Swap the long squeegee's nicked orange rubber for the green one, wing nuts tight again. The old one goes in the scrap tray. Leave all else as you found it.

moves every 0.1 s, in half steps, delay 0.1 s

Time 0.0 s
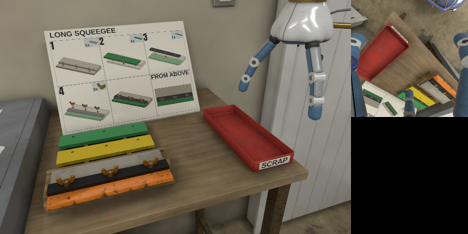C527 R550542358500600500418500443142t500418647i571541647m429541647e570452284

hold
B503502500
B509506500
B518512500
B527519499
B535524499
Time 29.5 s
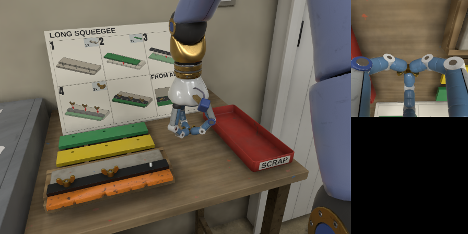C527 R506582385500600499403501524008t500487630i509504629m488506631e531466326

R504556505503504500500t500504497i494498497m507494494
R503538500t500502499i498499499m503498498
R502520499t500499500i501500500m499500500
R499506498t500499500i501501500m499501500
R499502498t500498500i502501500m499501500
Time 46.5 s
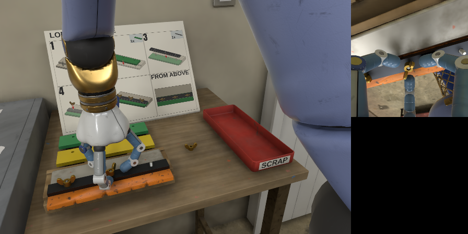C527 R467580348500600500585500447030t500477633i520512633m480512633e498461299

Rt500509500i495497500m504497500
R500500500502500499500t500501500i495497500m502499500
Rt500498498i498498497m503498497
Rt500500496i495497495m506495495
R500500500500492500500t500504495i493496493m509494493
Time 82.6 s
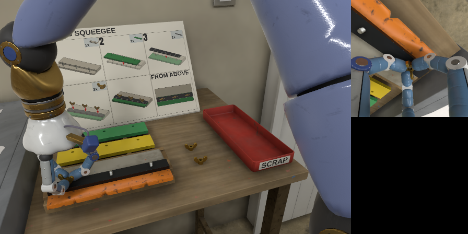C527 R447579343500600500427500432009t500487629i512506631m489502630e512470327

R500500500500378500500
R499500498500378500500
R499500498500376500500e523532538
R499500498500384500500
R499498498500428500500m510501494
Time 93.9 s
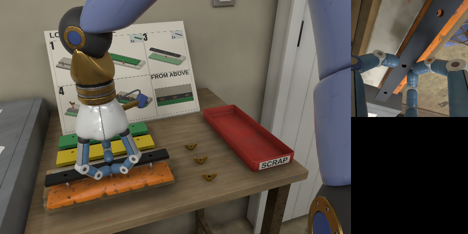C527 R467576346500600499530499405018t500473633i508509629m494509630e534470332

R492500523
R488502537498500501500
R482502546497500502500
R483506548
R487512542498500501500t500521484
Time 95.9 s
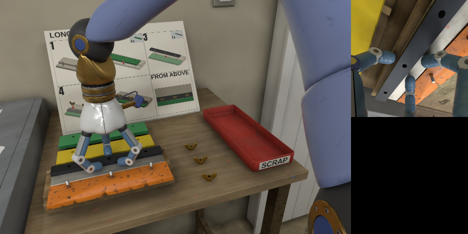C527 R463582359499600496531496405043t500467635i524515632m476515632e531479340

R502484499t500503497
R504472492504500502500
R507460482511500502500t500502500i501500500
R517454460525500506500
R526460441536500508500
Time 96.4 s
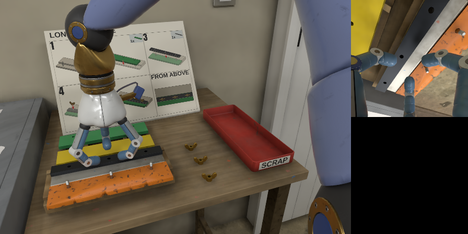C527 R464575357498600502531502405043t500470632i525515632m475514632e533475336

R528470441536500508500
R520480457526500505500e500444410
R512490479512500503500
hold
hold
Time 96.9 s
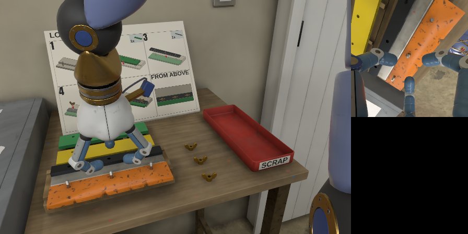C527 R469569346492596525530526408043t500471633i525515632m475514632e534457313

hold
hold
hold
Rt500494506i505503506m494503506
Rt500478514i519511514m480511514
Rt500462515i531518515m469518515
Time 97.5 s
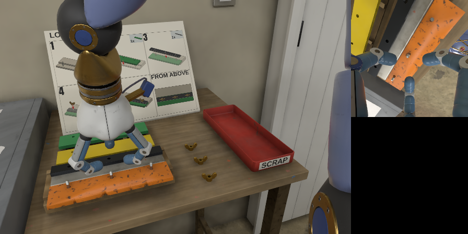C527 R469569347492597524530526408056t500464639i531518639m469518639e534457313

Rt500459509i536521509m464521509
Rt500467501i527516502m473516502
Ri518510498m482510498
Rt500492498m492505498
Ri504502499
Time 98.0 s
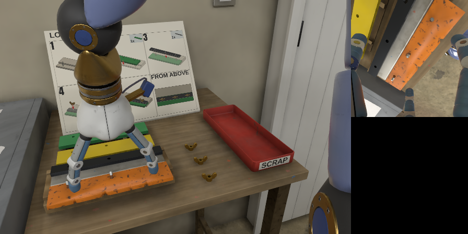C527 R469569347492597524530526408142t500419647i570540647m430540647e534457313

Rt500505500i498499500m502499500
Rt500511500i492496500m507496500
Rt500513500i490494500m510494500
R500502500t500510499i491495499m509495499
R500504500t500507499i491495499m509495499
R500506500t500505500i490494500m510494500
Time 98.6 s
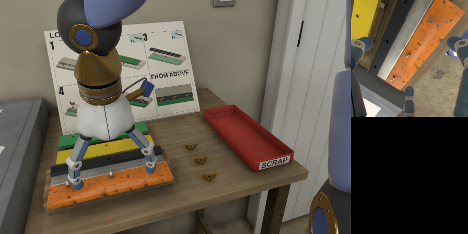C527 R469569347492597524530526408124t500431647i561535647m439535647e534457313

R502506499t500504500i489494500m511494500
R502504499t500505500i489494500m511494500
R500504500t500507500i490494500m510494500
R500504500t500508500i496497500m504497500
R500504500t500508500i496497500m504497500
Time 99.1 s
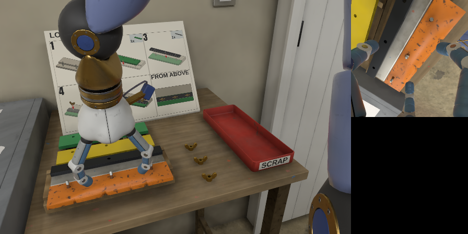C527 R469571346492597524530526408096t500440647i546527646m454527646e533458314

R500504500t500508500i497498500m503498500
R500504500t500504500i499500500m501500500
R500504500t500504500i490494499m510494499
R500504500t500501500i498499500m502499500
R498514501t500505500i495497500m505497500
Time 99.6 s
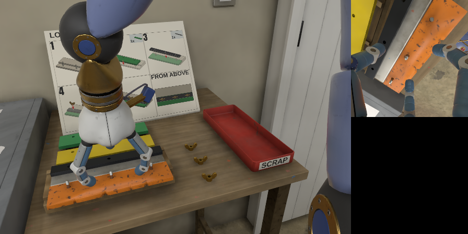C527 R469572346492597524530526408078t500450647i539523646m461522646e533458315

R500526503t500503500i503502501m497502501
R498528504
R498520504i503502500m497502500
R500510503
hold
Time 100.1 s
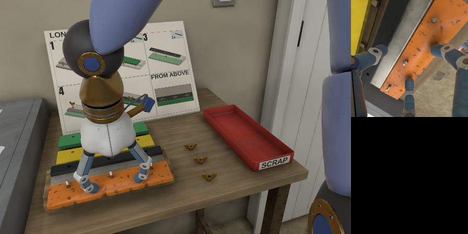C527 R469577347492597524530525408078t500453647i540523647m460523647e531460318

R500498500
R502494496
R505492486500500500500
R506494478497500500500
R508500477
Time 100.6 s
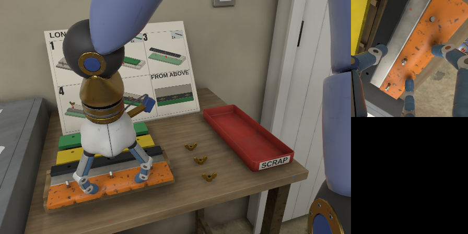C527 R469576345492597524530525408079t500453647i541524646m459524646e531459316

R507508480497500500500
R504514492
R500518503499500498500
R499516506
R500512503
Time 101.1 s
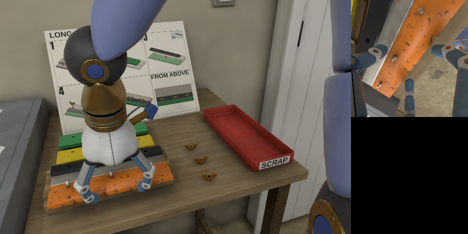C527 R470579343493597523530524408079t500453647i541524646m459524646e530460317

hold
R500502500t500503500i498499500m502499500
R499502498501500502500t500508500i493496500m507496500
R500502497504500502500t500512500i490494500m510494500
R502500499507500502500t500511500i490494500m510494500
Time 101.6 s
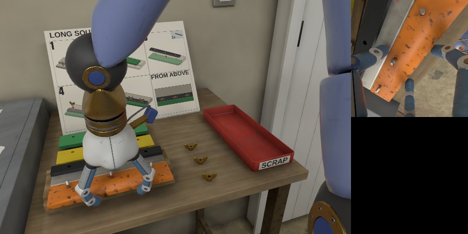C527 R470581343493597523530524408074t500455647i539523646m461523647e529460318

R500500500508500501500t500504499i495497499m505497499
R498502501508500501500t500512496i483490495m517490495
R500504503507500502500t500521492i472483488m528483488
Rt500526490i466479483m534479483
Rt500523491
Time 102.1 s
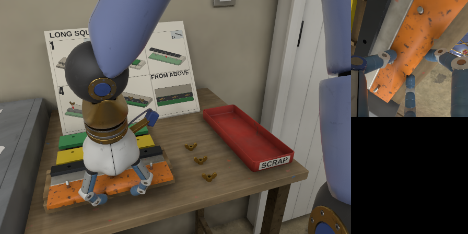C527 R470581343491595528529530409045t500471644i525518645m475518645e527459315

R496500508503500500500t500486506i512503505m488503505
Rt500478509i519506507m481506507
Rt500473509i521507507m479507507
R496500508t500481505i518503504m482504504
Ri512499502m488500502
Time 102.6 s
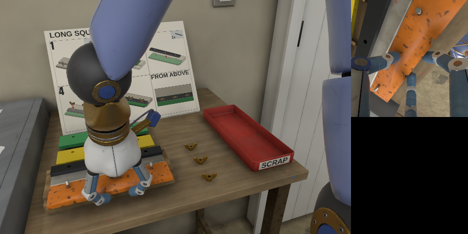C527 R470581343490595530529532410050t500468647i527520647m473520647e526458314

Rt500504499i508496501m492496501
Rt500506499i504495500m496495500
Rt500506499i502494499m499494499
Rt500503499i500494498m500493498
Ri499493498m502493498
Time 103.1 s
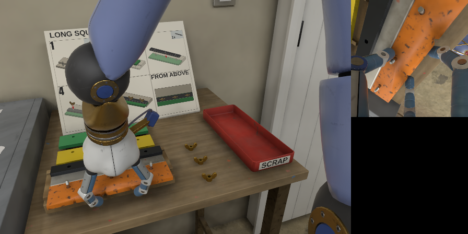C527 R470581343490595530529531410062t500465647i535521649m464521649e526458314

Ri498493498m503493498
Ri497492499m504492499
Ri496492499m505492498
Ri495492499m506492498
Rt500501500i494491499m507492498
Ri493491498m508491498
Ri492491498m509491498
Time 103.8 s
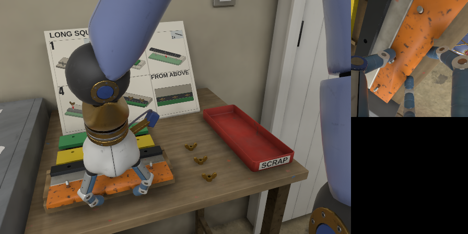C527 R470581342490595530529531410058t500466647i533519647m466519647e526458314

Rt500504499i492493498m508494498
Rt500514496i481489494m518490494
R499500506500500500500t500523491i471483487m529484487
R500496503493500498500t500526488i465479481m534480482
R499494498488500497500i471480484m528480485
R499494498484500495500t500518494i483485491m516485492
R497494500484500495500t500512496i493489496m505490497
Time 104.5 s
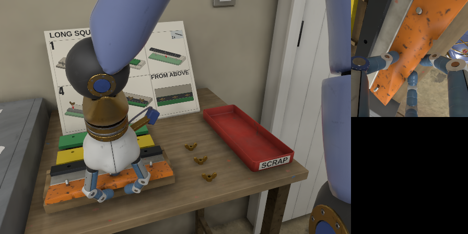C527 R470580342491596527529528409032t500472645i516516643m485516642e528459315

R497492500t500509498i498493499m500493500
R497488500493498498500t500509499i502494500m497495501
R499484498t500507499i504496500m495496501
R499478498t500504500i505498501m494498501
R500474500t500497500i506499501m494499501
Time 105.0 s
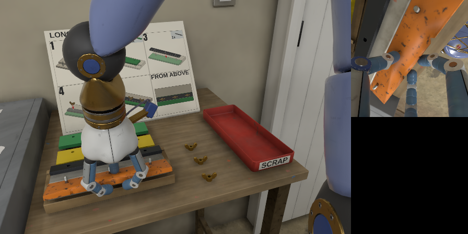C527 R470577342494598520530521407029t500477645i517513644m482514644e532459316

R501472502500500500500t500493502i508501503m493501503
R503482500t500492502i510503503m491503503
R499506498i506503501m494503501
Ri502502500m497502500
hold
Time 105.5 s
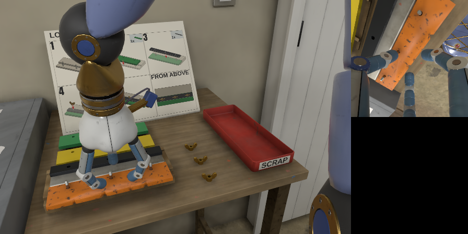C527 R471573342494598520530521407046t500470647i527515647m473515647e533458314

hold
hold
R499496506501500502500t500496500i503501500m497502500
R497492512503500500500t500490500i508504500m492504500
R496486515506500501500t500485500i512507500m488507500
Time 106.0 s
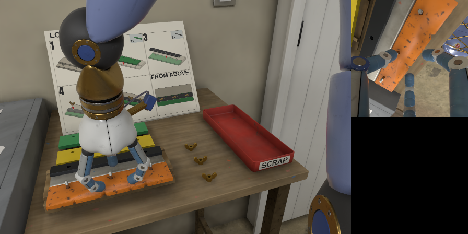C527 R470574342493598520530521407048t500468647i527516647m472516646e533458314

R495484516506500501500t500487500i511507500m489506500
R495484514505500504500
R497488512504500502500i504502500
R498492507
hold
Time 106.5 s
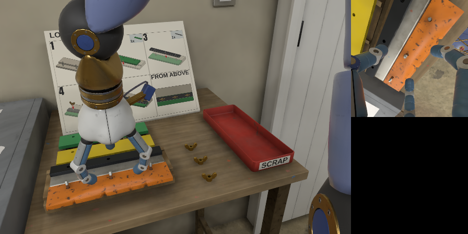C527 R469570346492597524530526408078t500453647i540523647m460523647e533457312

hold
hold
R499510498
R497520500
R498528501
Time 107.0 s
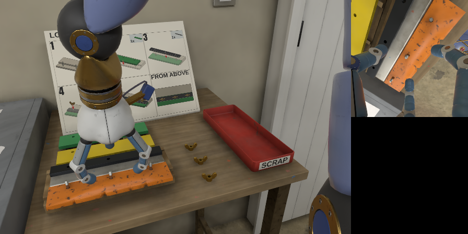C527 R469571346492597524530526408078t500453647i541523647m459523647e533457312

R498530501
R498526504
R498520504
R500512503
hold
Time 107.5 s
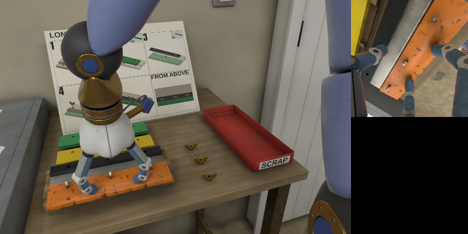C527 R468577347492597524530525408078t500453647i541523646m459523646e529460317

R500500503
R502496499m500501501
R504492489
R507492480499500498500m500501500
R509498476497502500500
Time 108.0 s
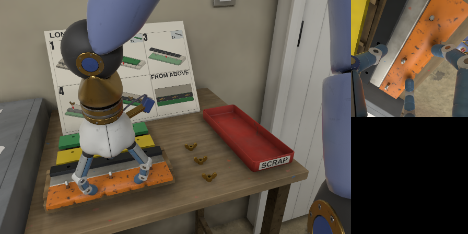C527 R469576345492597524530525408079t500453647i541524647m459524647e530459316

R509508478
R503514490497500500500
R498518501
R498518507
R500512503m500499500
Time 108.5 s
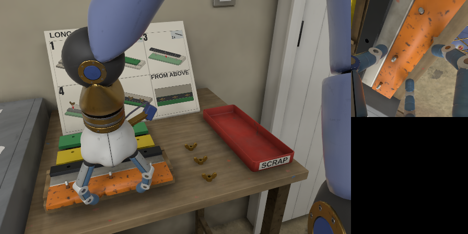C527 R470579343493597522530523407079t500453647i541524647m459524647e529459316

R500506500
Rt500503500i497499500m502498500
R500502500503500500500t500509500i493496500m507496500
R500502500506500501500t500512500i490494500m510494500
R500502500507500502500t500511500i490494500m510494500
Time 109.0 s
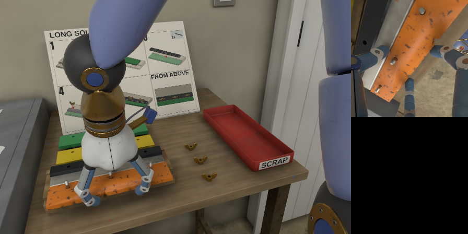C527 R470581343493597524530525408067t500460647i536521647m464521647e527460317

R500502500508500504500t500507498i491495498m509495498
R500502500508500504500t500516495i478487493m521487493
R501502502507500502500t500525490i467480484m533480484
R500500503t500526490i468480483m532480483
R497500502503500500500t500520492i477482487m524483487
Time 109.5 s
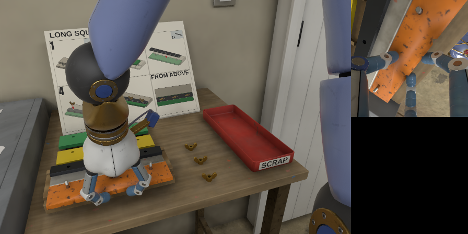C527 R470581342491595529529530409031t500477643i517515643m482515642e526458314

Rt500504499i493490496m508490496
Rt500497502i500494500m500494500
Rt500493504i504496502m496496502
R497502510t500491504i507498502m494498502
R500500503t500490504i508499502m492498502
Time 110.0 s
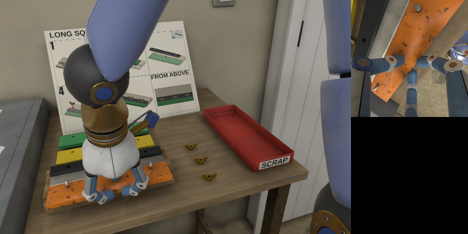C527 R470581342491595530529531410025t500480642i515515643m485515643e525458313

R500500500i507498502
hold
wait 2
R500500500
hold
hold
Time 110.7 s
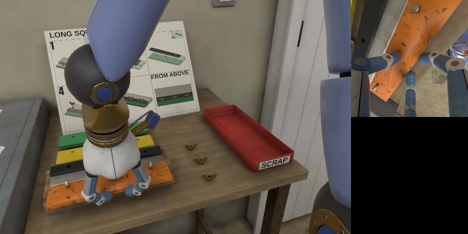C527 R471581341491595530529531410033t500475644i520514644m480514644e525458312

Ri501499500m499499501
R500500500
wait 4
R498500507t500496501i504501501m496501501
R494500512t500488502i512506502m488506502
R494500512t500481502i518509502m481509502
Rt500480502i519509502m481509502
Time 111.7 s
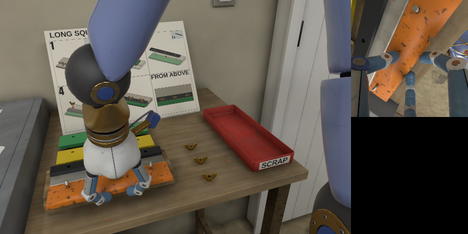C527 R470581342491595530529531409046t500468646i525517645m475517645e525458313

Ri517507500m483506500
Rt500495500i512505500m488504500
R500500500t500499500i503501500m496501500
Ri498499500m501500500
hold
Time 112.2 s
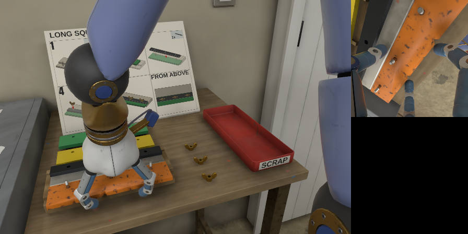C527 R470581343491595530529531410084t500452647i544525647m456525647e525458313

R500498500m503499500
R500490500
R498480501
R498466507497500500500
R495456514493500498500
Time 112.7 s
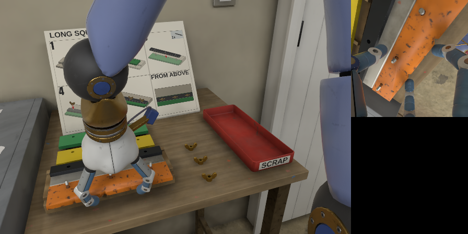C527 R470579343491595530529531410080t500452647i541524647m459524647e526457312

R495456516493500498500
R494462515493500498500
R494476509
R498490504
hold
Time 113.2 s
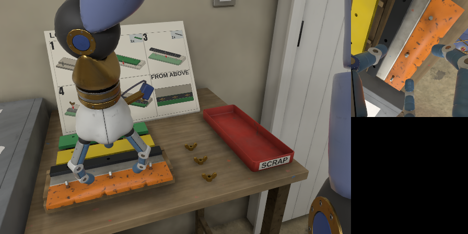C527 R468570346492596525529526408079t500452647i541524647m459524647e531456310

hold
R501512502
R501524502
R501532502
R500532503
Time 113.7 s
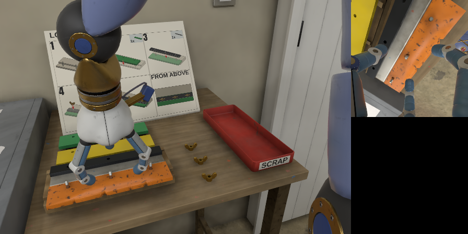C527 R469572346492596525529526408079t500452647i541524647m459524647e531457312

R500526503
R500518503
R501510502
R501506502
R501500502
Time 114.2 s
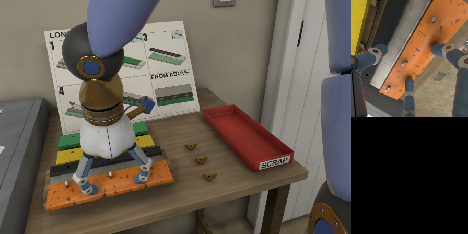C527 R469577347492597525529526408079t500452647i541523646m459523646e528459316

R502494499500500500500
R504492489499500498500
R507492480497500500500
R508500477497500500500
R507510480497500500500
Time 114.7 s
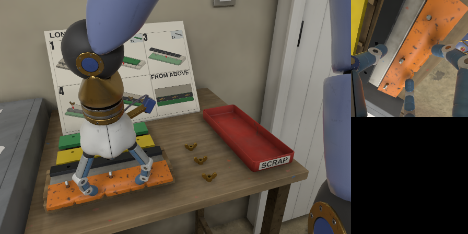C527 R469576345492597524529525408079t500452647i541524646m459524647e529458314

R503516490
R500520503
R498516507
R498512504
hold
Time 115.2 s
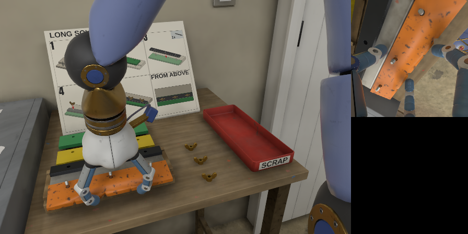C527 R470580343493597522530524407079t500452647i541524646m459524647e528459316

Rt500503500i498499500m503499500
R502500499t500509500i493496500m507496500
R502502499503500500500t500512500i490494500m510494500
R500502500507500502500t500512500i490494500m510494500
R500502500510500503500t500505499i494497499m506496499
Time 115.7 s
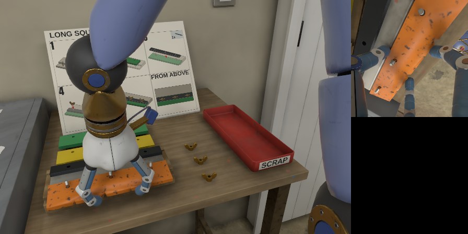C527 R470581343492597524529525408068t500458647i536521647m464521647e526459315

R500502500510500503500t500505498
R500504500507500502500i496496498m504496498
Rt500509498i494495498m507494498
Ri494495499
hold
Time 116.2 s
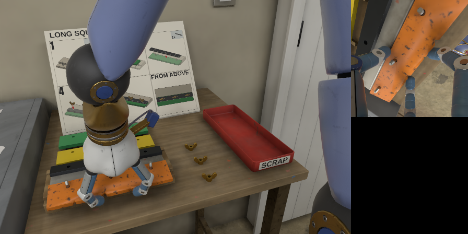C527 R470581343490595529529531409065t500458647i533521646m466521646e524458313

hold
hold
hold
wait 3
Rt500508498i493494498m507494498
Rt500509498i492493498m509493498
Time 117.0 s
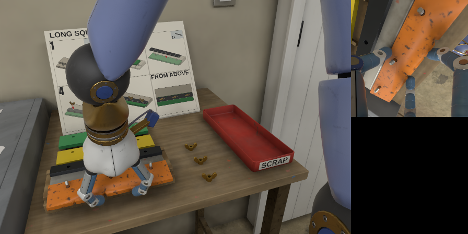C527 R470581343490595530529531409062t500460646i532521646m467521646e524458312

hold
Rt500508499i490492498m511492498
Rt500509499i489492497m511491497
R501498502495500496500t500510498i488491496m512491496
R500496500489500496500t500511497i488491496m512490496
R500494500484500495500i489491496m511490496
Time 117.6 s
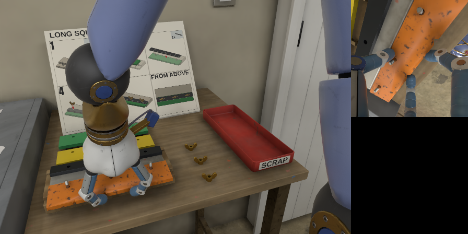C527 R470581343492596527529529409051t500464646i527519645m473519645e526458314

R500490500485500496500t500513496i489490496m511490496
R500486503490500497500t500514496i489490496m511490496
R500484503t500516495i489490495m512490495
R500480500i488489495m512489494
R499478498t500518494i488489494m512489494
